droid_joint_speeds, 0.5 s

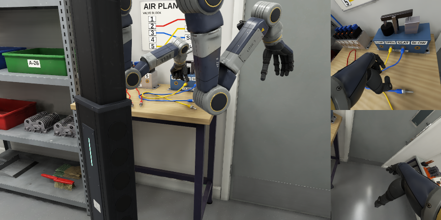R joints 9 15 10 126 9 -106 -14, 417 -267 1071, 0 0 -100, 100 0 0, 96, tips 15 -12 123, 21 106 124, 4 106 125, -13 107 122, -28 104 102. L joints 9 13 -16 96 -24 -84 77, 509 251 938, 22 -18 -96, -39 -92 8, 15, tips 17 -26 106, 17 -68 108, 7 -44 74, -10 -40 66, -22 -39 59. Torso joints 707. Base. Camera -486 -710 1276, 62 70 -34, 75 -67 -1

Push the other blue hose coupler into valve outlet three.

[0.00, 0.00, 0.00, 0.00, 0.00, 0.00, 0.00, 0.00, 0.000, 0.000, 0.000, 0.000, 0.000, 0.000, 0.000, 0.000, 0.000, 0.000, 0.000, 0.000, 0.000, 0.000, 0.000, 0.08, -0.43, 0.00, 0.13, 0.13, 0.66, -0.56, 0.84, 0.000, 0.000, 0.000, 0.000, 0.000, 0.000, 0.000, 0.000, 0.000, 0.000, 0.000, 0.000, 0.000, 0.000, 0.000, 0.000, 0.000, 0.000, 0.000]
